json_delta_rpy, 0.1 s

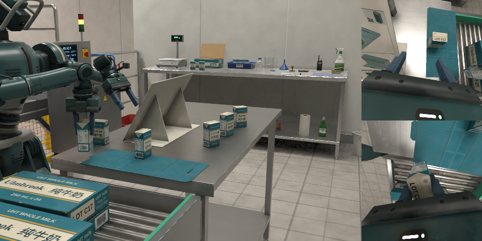R 462 -82 128, -1 0 -100, 92 39 -1, 40. L 488 169 181, 63 -11 -77, -17 -99 0, 78. Base. Camera 1293 -1142 471, -39 89 -23, 92 40 0

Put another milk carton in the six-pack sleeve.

{"right": {"position": {"x": 16.8, "y": 5.8, "z": -2.0}, "rotation": {"roll": -0.5, "pitch": -0.1, "yaw": -3.9}, "grip": 0.33}}
